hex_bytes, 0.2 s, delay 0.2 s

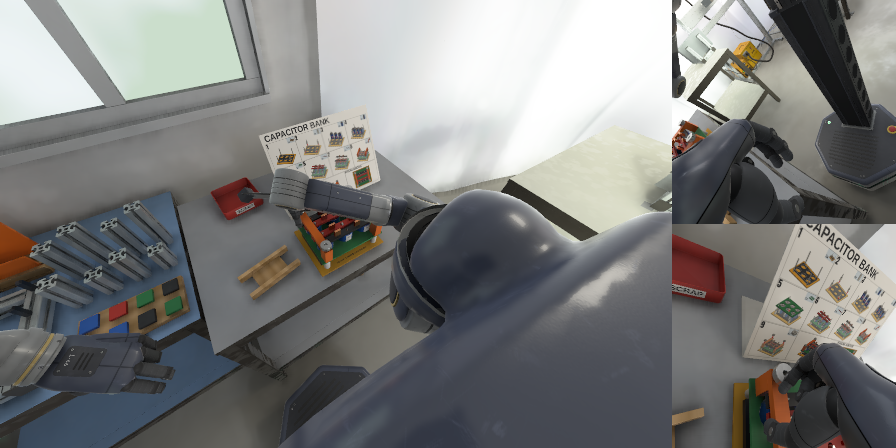R -104 496 430, 0 100 0, -2 0 100, 19, tips 15 20 124, 16 66 124, 7 43 74, -10 41 66, -21 39 60. L -332 474 34, 0 100 0, -100 0 -1, 40, tips 15 -19 124, 24 -74 125, 6 -74 126, -10 -40 66, -21 -39 60. Base. Head -43 51. Camera 636, 0 78 63, 100 0 0

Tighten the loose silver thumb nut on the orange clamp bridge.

83E812807800800800BCC8008008007F982980380080080080080080080080080080380380180080080095B800800800800800800800800800800800800800800800800800800800800
